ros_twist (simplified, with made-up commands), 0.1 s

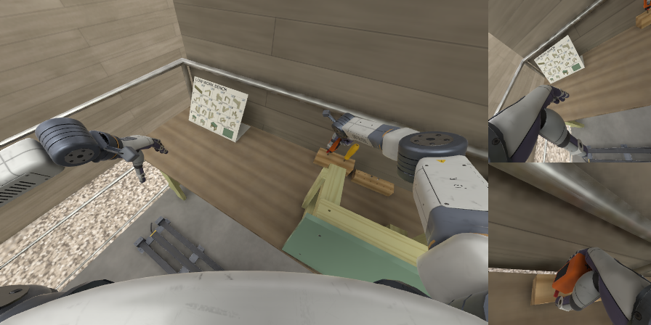R 724 -470 156, 9 5 -99, 51 -86 0, 67, tips 15 5 125, 24 87 125, 6 87 125, -10 40 66, -21 39 60. L 445 290 348, 0 -1 -100, -97 26 0, 96, tips 15 13 123, 21 -106 124, 4 -106 126, -12 -107 121, -28 -105 102. Base. Head 0 52. Camera 125 0 765, 62 0 -79, 0 -100 0

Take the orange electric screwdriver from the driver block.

right_twist: {linear: {x: 0.000, y: 0.000, z: 0.000}, angular: {x: 0.00, y: 0.00, z: 0.00}}
right_gripper: {position: 0.045}
right_thumb: {thumb_x: 0.000, thumb_y: 0.014, thumb_z: 0.001}
right_index: {index_x: 0.000, index_y: -0.022, index_z: 0.002}
right_middle: {middle_x: 0.000, middle_y: -0.028, middle_z: 0.002}
right_ring: {ring_x: 0.000, ring_y: 0.000, ring_z: 0.000}
right_little: {little_x: 0.000, little_y: 0.000, little_z: 0.000}
left_twist: {linear: {x: 0.000, y: 0.000, z: 0.000}, angular: {x: 0.00, y: 0.00, z: 0.00}}
left_gripper: {position: 0.096}
left_thumb: {thumb_x: 0.000, thumb_y: 0.000, thumb_z: 0.000}
left_index: {index_x: 0.000, index_y: 0.000, index_z: 0.000}
left_middle: {middle_x: 0.000, middle_y: 0.000, middle_z: 0.000}
left_ring: {ring_x: 0.000, ring_y: 0.000, ring_z: 0.000}
left_little: {little_x: 0.000, little_y: 0.000, little_z: 0.000}
cmd_vel: {linear: {x: 0.000, y: 0.000}, angular: {z: 0.00}}
head: {pan: 0.00, tilt: 0.00}
